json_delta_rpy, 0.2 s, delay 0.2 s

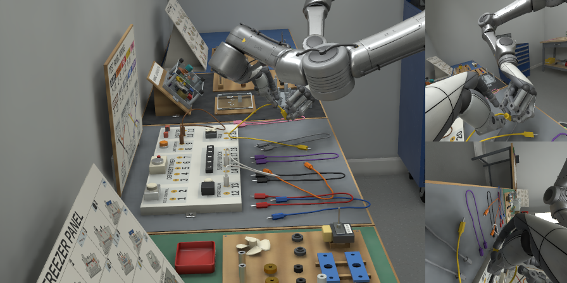R 518 -90 97, 68 18 -71, -26 96 0, 0, tips 18 40 122, 20 60 124, 7 49 67, -11 47 59. L 549 -81 153, -47 -13 -87, 18 95 -24, 10, tips 15 -32 134, 17 -69 135, 7 -47 81, -11 -43 72. Base. Camera 664 1831 734, 3 -94 -34, -100 -2 -5

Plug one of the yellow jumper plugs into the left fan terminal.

{}
